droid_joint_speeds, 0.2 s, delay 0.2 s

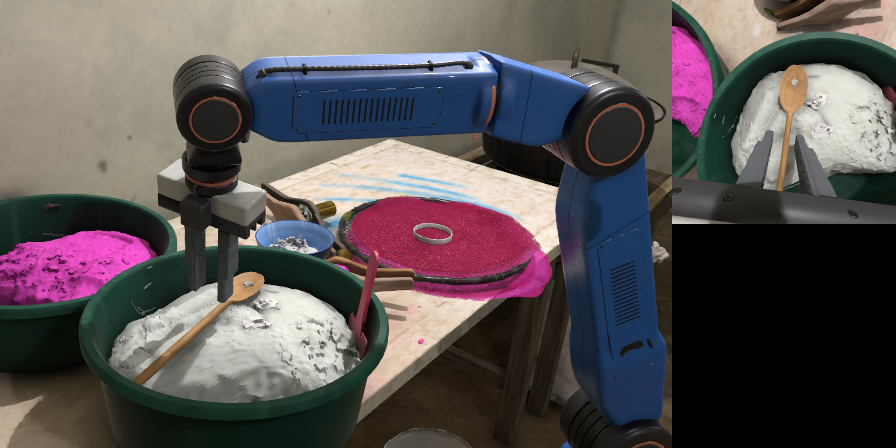R joints -51 13 79 -12 88 -51, 728 415 162, 15 -13 -98, -97 -23 -11, 33. Camera 95 1012 656, 53 -74 -42, -79 -61 7

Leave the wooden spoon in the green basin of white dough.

[0.15, 0.08, -0.50, 0.42, 0.41, -0.17, 0.74]
